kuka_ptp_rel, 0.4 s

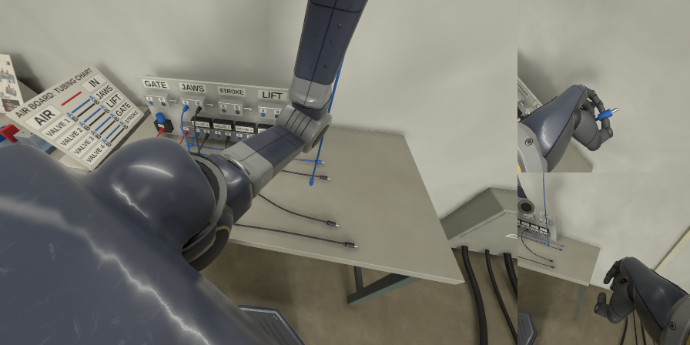R joints 85 85 -43 62 119 -109 -33, 381 -474 1271, 1 45 -90, 82 51 26, 10, tips 17 29 106, 18 64 108, 6 44 74, -10 40 66, -21 39 59. L joints 10 89 -10 100 -20 -107 93, 536 293 1539, 99 -11 -9, -11 -99 0, 2, tips 19 -34 106, 19 -57 107, 7 -45 63, -10 -43 56, -22 -42 51. Torso joints 659. Base. Head 50 50. Camera 83 57 1516, 41 49 -77, 77 -64 0

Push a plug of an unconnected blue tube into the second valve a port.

R: GRIP(9.4)
L: GRIP(0.0)
